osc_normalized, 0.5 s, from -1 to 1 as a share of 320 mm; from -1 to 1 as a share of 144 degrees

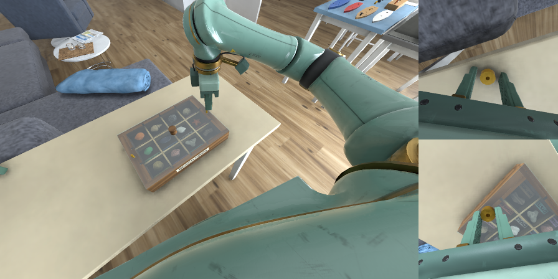R 487 -155 901, 1 0 -100, -95 32 -1, 25. L 570 533 812, -1 0 -100, -28 -96 0, 40. Base. Camera 184 -27 1230, 46 -20 -86, -40 -92 0

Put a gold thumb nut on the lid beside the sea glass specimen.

[0.000, 0.000, 0.000, 0.000, 0.000, 0.000, 1.00, -0.001, 0.000, 0.003, 0.001, -0.002, 0.000, 0.99, 0.000, 0.000, 0.000]
